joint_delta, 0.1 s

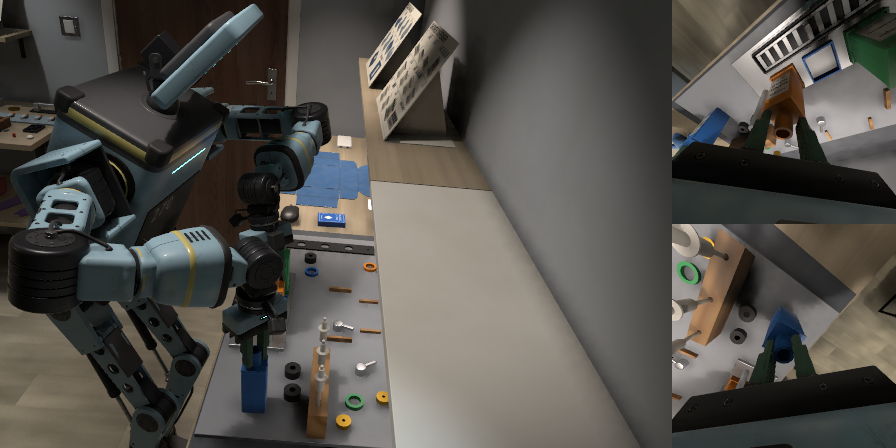R joints 135 65 -118 115 -85 78 80, 441 -339 137, 0 1 -100, -54 -84 0, 23. L joints 124 2 -100 106 80 -72 73, 400 -102 151, 24 -17 -96, 56 83 0, 36. Torso joints 429. Base. Camera 692 -1065 831, -15 87 -47, 97 21 8

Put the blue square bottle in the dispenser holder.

R516503513506515522502477 L514504518502519487493499 B500500500
